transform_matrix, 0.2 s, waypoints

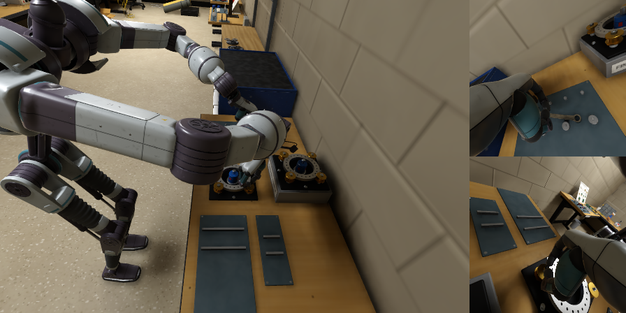R 694 -95 862, 0 -1 -100, -81 -58 1, 0, tips 24 43 134, 28 70 136, 9 56 79. L 710 265 886, 0 -1 -100, -97 -23 0, 0, tips 23 -49 131, 29 -64 134, 9 -57 76. Base. Camera 548 -707 1554, 9 74 -66, 100 -5 8
right matrix: 0.580 -0.815 -0.002 0.694 -0.815 -0.580 -0.006 -0.095 0.004 0.006 -1.000 0.862; gripper: 0.000; thumb: 0.024 0.043 0.134; index: 0.028 0.070 0.136; middle: 0.009 0.056 0.079
left matrix: 0.228 -0.974 0.001 0.710 -0.974 -0.228 -0.014 0.265 0.014 0.002 -1.000 0.886; gripper: 0.000; thumb: 0.023 -0.049 0.131; index: 0.029 -0.064 0.134; middle: 0.009 -0.057 0.076
base: 0.000 0.000 0.000

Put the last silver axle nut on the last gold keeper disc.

right matrix: 0.579 -0.815 -0.002 0.694 -0.815 -0.579 -0.006 -0.095 0.004 0.005 -1.000 0.862; thumb: 0.026 0.052 0.129; index: 0.029 0.061 0.131
left matrix: 0.211 -0.978 0.001 0.711 -0.977 -0.211 -0.013 0.266 0.013 0.002 -1.000 0.885; thumb: 0.024 -0.045 0.133; index: 0.029 -0.068 0.135; middle: 0.009 -0.056 0.079
